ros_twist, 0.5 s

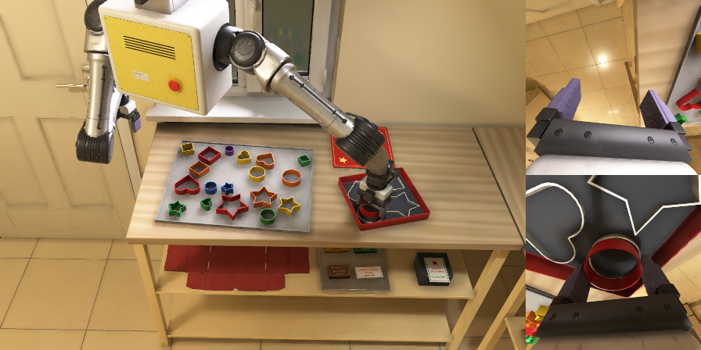R 169 -618 50, 0 0 -100, -29 -96 0, 79. L 111 324 148, 0 0 -100, 0 -100 0, 94. Base. Camera -1067 -747 1319, 66 29 -69, 40 -92 0

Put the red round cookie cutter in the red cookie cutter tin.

right_twist: {linear: {x: -0.013, y: -0.003, z: -0.012}, angular: {x: 0.00, y: 0.00, z: 0.00}}
right_gripper: {position: 0.076}
left_twist: {linear: {x: 0.000, y: 0.000, z: 0.000}, angular: {x: 0.00, y: 0.00, z: 0.00}}
left_gripper: {position: 0.094}
cmd_vel: {linear: {x: 0.000, y: 0.000}, angular: {z: 0.000}}
